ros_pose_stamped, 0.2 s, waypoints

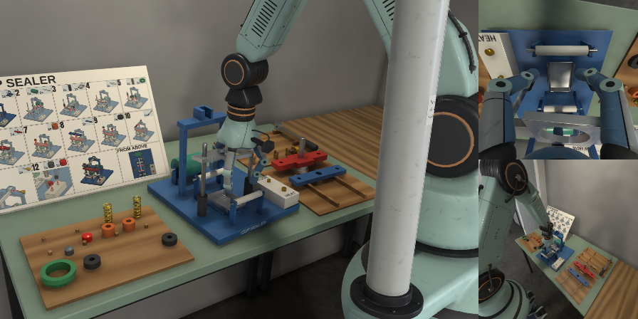R 384 92 97, 2 0 -100, 43 90 1, 91, tips 0 -43 148, 34 18 148, -68 39 146. Base. Camera -325 650 571, 71 -56 -43, -60 -80 7
pose: {position: {x: 0.3836, y: 0.0917, z: 0.0972}, orientation: {x: 0.218, y: 0.976, z: 0.003, w: 0.007}}
gripper: {position: 0.0907}
thumb: {thumb_x: 0.0000, thumb_y: -0.0426, thumb_z: 0.1478}
index: {index_x: 0.0345, index_y: 0.0178, index_z: 0.1481}
middle: {middle_x: -0.0683, middle_y: 0.0390, middle_z: 0.1461}
base: {forward: 0.0000, left: 0.0000, turn_left: 0.000}

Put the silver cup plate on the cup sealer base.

pose: {position: {x: 0.3833, y: 0.0919, z: 0.0966}, orientation: {x: 0.221, y: 0.975, z: 0.002, w: 0.002}}
gripper: {position: 0.1057}
thumb: {thumb_x: 0.0000, thumb_y: -0.0552, thumb_z: 0.1468}
index: {index_x: 0.0439, index_y: 0.0263, index_z: 0.1491}
middle: {middle_x: -0.0685, middle_y: 0.0391, middle_z: 0.1469}
base: {forward: 0.0001, left: 0.0000, turn_left: 0.000}
